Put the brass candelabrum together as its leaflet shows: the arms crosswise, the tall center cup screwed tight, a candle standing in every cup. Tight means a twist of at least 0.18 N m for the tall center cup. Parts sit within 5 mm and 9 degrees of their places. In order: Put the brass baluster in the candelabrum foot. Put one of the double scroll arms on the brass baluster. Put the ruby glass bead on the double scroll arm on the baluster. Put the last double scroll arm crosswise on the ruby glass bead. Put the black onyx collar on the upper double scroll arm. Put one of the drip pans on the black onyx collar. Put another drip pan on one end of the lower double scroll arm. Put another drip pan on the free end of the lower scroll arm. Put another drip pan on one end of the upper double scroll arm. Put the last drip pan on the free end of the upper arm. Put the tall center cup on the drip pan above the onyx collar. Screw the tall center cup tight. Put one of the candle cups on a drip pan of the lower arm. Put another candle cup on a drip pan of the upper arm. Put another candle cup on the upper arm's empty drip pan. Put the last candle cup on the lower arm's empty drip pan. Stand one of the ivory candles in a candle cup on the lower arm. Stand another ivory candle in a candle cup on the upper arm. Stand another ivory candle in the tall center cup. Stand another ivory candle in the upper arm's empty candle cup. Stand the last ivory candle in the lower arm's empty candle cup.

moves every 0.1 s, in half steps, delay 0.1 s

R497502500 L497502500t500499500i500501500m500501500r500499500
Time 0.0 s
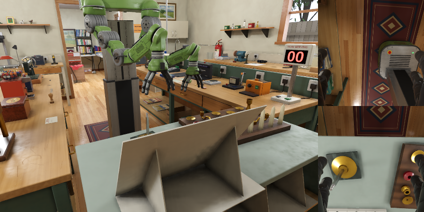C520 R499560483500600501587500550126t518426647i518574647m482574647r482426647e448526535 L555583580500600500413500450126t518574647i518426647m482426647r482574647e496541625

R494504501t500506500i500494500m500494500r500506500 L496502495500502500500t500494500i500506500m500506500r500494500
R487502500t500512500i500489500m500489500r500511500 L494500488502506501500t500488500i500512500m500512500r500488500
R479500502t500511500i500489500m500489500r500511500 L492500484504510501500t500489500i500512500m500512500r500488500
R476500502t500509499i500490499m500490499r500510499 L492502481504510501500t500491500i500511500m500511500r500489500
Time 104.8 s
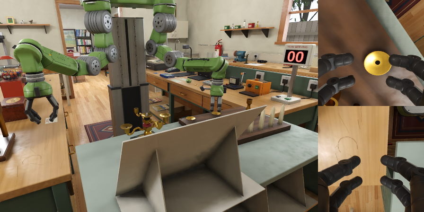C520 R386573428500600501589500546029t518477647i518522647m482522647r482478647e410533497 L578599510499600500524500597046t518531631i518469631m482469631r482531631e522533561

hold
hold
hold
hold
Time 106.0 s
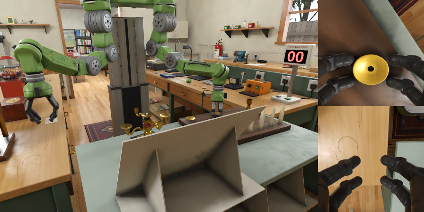C520 R386573428500600501589500546029t518477647i518522647m482522647r482478647e410533497 L580607511500600500524500597046t518531631i518469630m482469630r482530631e523535561

Lt500493500i500508500m500508500r500492500
Li500511500m500511500r500489500
Li500505500m500505500r500495500
Lt500501499i500501499m500501499r500499499
Lt500498498i500506497m500506497r500494497
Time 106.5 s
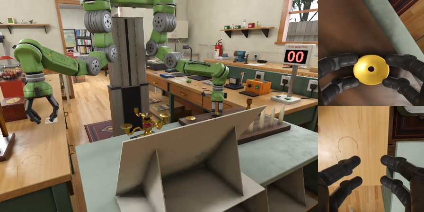C520 R386573428500600501589500546029t518477647i518522647m482522647r482478647e410533497 L580607511500600500524500597035t518526631i518475631m482475631r482525631e523535561

L499502502t500494497i500511495m500511495r500489495
L499492502t500493497i500512495m500512495r500487495
L501480503
L501472503
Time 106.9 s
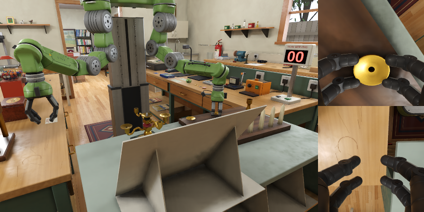C520 R386573427500600501589500546029t518477647i518522647m482522647r482478647e410533497 L580607511500600500524500597033t518526630i518476629m482477629r482524630e523535562

L502470501
L502480501
hold
hold
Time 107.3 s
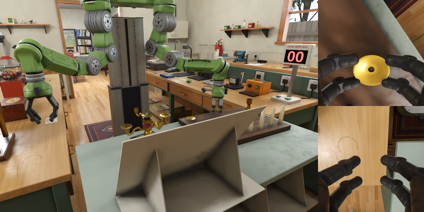C520 R386573428500600501589500546029t518477647i518522647m482522647r482478647e410533497 L580601511500600500524500597033t518525630i518476629m482477629r482523630e522533562

hold
L485494483e499502494
L468484458e496500488
L452472435e498494479
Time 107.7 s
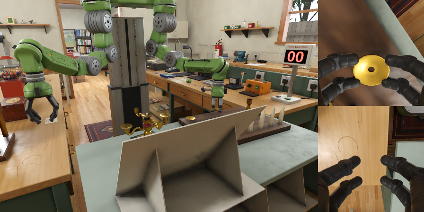C520 R386573428500600501589500546029t518477647i518522647m482522647r482478647e410533497 L578600509500600500524500597033t518525630i518476629m482477629r482523630e522533561

L441466420
L434466416
L429468420499498502500
L423468425
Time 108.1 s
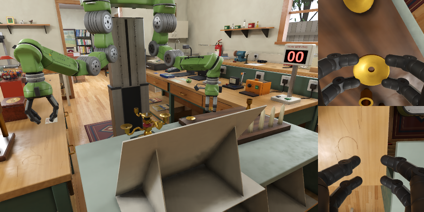C520 R386573427500600501589500546029t518477647i518522647m482522647r482478647e410533497 L565593492501600501524499597033t518525630i518476629m482477629r482523630e522531556

L417468431
L411470439
L405472447
L401476454
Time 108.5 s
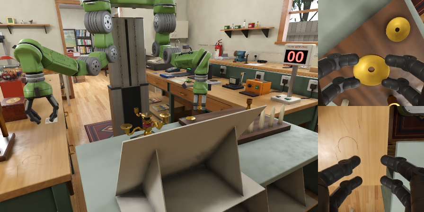C520 R386573427500600501589500546029t518477647i518522647m482522647r482478647e410533497 L547586477501600500523500597033t518525630i518476629m482477629r482523630e519527549

L397478459499498502500
L396478465
L394480471
L390482480
